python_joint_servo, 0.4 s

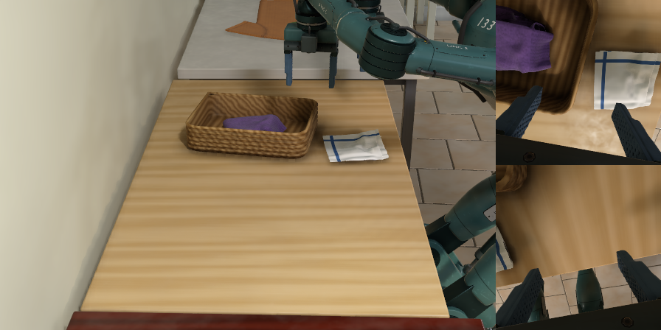R joints 99 48 -79 124 -74 101 -102, 348 -164 139, -1 0 -100, 0 -100 0, 86. L joints 102 16 -85 82 100 -100 -30, 476 27 156, 0 0 -100, -99 15 0, 82. Torso joints 249. Base. Camera 507 1676 758, 6 -90 -44, -100 -6 -2
right.servo_j([1.731, 0.837, -1.377, 2.158, -1.298, 1.769, -1.782])
right.gripper.move(0.086)
left.servo_j([1.781, 0.276, -1.478, 1.439, 1.752, -1.739, -0.532])
left.gripper.move(0.082)
torso.move(0.249)
base.move(0.000, 0.000, 0.000)

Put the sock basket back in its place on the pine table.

right.servo_j([1.729, 0.838, -1.378, 2.159, -1.301, 1.767, -1.782])
left.servo_j([1.834, 0.344, -1.458, 1.441, 1.793, -1.803, -0.570])
left.gripper.move(0.103)
torso.move(0.250)
